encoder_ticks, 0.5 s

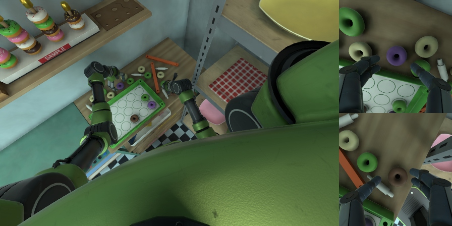R joints -2 -13 112 20 -59 120, 488 -204 48, 28 -22 -93, -64 -77 -1, 63, tips 0 -40 145, 12 38 146, -12 42 147. L joints -5 26 68 33 -69 121, 663 115 50, 2 1 -100, 53 -85 1, 66, tips 0 42 146, 12 -41 147, -12 -41 147. Torso joints 690. Base. Camera 84 -20 848, 30 -12 -94, -37 -93 0
2020,1903,3324,2277,1376,3418,63,0,-40,145,12,38,146,-12,42,147,1992,2339,2822,2422,1262,3429,66,0,42,146,12,-41,147,-12,-41,147,690,0,0,2048

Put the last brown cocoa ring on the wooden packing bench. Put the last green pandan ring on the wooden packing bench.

1895,1954,3314,2290,1326,3401,86,0,-52,145,12,51,146,-12,52,147,1970,2076,3197,2465,1132,3249,86,0,52,145,12,-50,146,-12,-51,147,690,0,0,2048
